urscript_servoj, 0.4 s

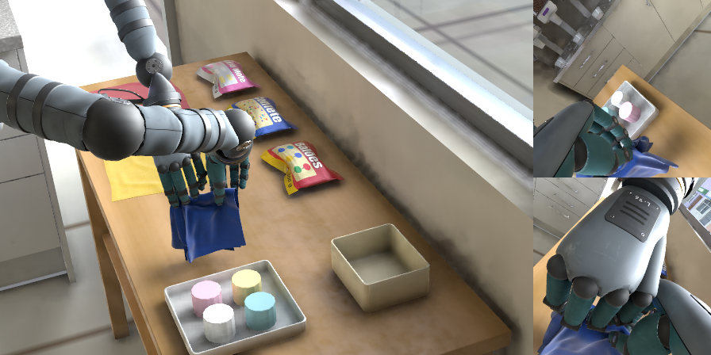R joints 84 52 -110 87 -48 44 110, 437 -147 128, -4 9 -100, 18 98 8, 0, tips 16 34 123, 21 47 125, 5 44 124, -13 47 122, -27 49 109. L joints 108 -7 -139 91 9 9 86, 365 -143 137, 11 -6 -99, 18 98 -4, 0, tips 15 -42 125, 21 -55 125, 4 -50 127, -13 -47 122, -28 -49 109. Torso joints 809. Camera 111 -1394 940, 27 81 -52, 93 -35 -6
servoj([1.4588, 0.9117, -1.9131, 1.5191, -0.8404, 0.7627, 1.9187]) # right
rq_move(255) # right
set_thumb([0.016, 0.034, 0.123]) # right
set_index([0.021, 0.047, 0.125]) # right
set_middle([0.005, 0.044, 0.124]) # right
set_ring([-0.013, 0.047, 0.122]) # right
set_little([-0.027, 0.049, 0.109]) # right
servoj([1.8774, -0.1263, -2.4271, 1.5822, 0.1516, 0.1591, 1.4991]) # left
rq_move(255) # left
set_thumb([0.015, -0.042, 0.125]) # left
set_index([0.021, -0.055, 0.125]) # left
set_middle([0.004, -0.050, 0.127]) # left
set_ring([-0.013, -0.047, 0.122]) # left
set_little([-0.028, -0.049, 0.109]) # left
set_torso([0.809])

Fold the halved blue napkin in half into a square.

servoj([1.5592, 0.7155, -2.0711, 1.5024, -1.0211, 0.7056, 2.2121]) # right
set_thumb([0.019, 0.060, 0.112]) # right
set_index([0.018, 0.030, 0.116]) # right
set_middle([0.005, 0.039, 0.121]) # right
set_little([-0.027, 0.050, 0.109]) # right
servoj([1.6207, 0.1774, -2.2743, 1.6052, 0.0313, 0.1769, 1.2711]) # left
set_thumb([0.016, -0.059, 0.118]) # left
set_index([0.021, -0.049, 0.123]) # left
set_middle([0.005, -0.043, 0.123]) # left
